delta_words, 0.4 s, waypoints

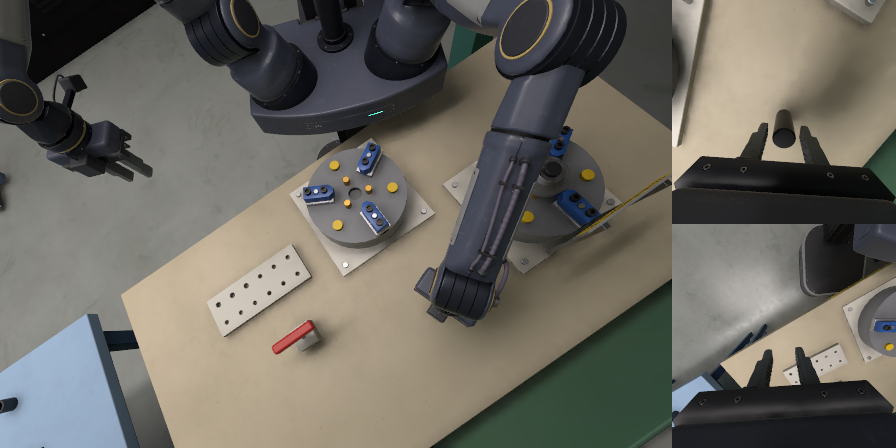R -483 471 274, 1 100 0, 99 -1 13, 32. L 89 694 40, 1 100 0, 80 -1 -60, 45. Base. Camera 763, -18 94 29, 98 19 0

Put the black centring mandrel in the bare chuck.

R right 0 L right 1 up 3 tipaway 0 close 44 B500500500
